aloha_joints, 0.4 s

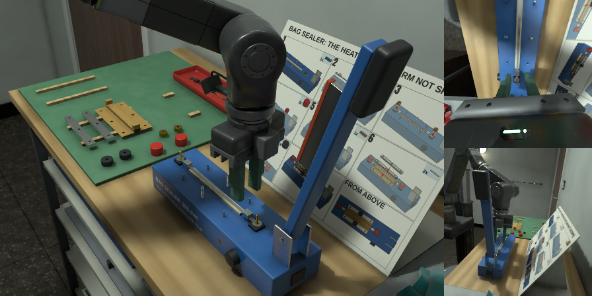R joints -68 50 64 0 66 56, 348 542 113, 1 0 -100, -21 98 0, 29. Torso joints 472. Base. Camera 816 198 571, -70 45 -55, 53 85 1
[-1.191, 0.872, 1.109, -0.007, 1.159, 0.977, 0.26, 0.472, 0.000, 0.000, 0.000]

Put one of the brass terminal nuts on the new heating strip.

[-1.307, 0.833, 1.178, -0.008, 1.128, 0.795, 0.26, 0.472, 0.000, 0.000, 0.000]
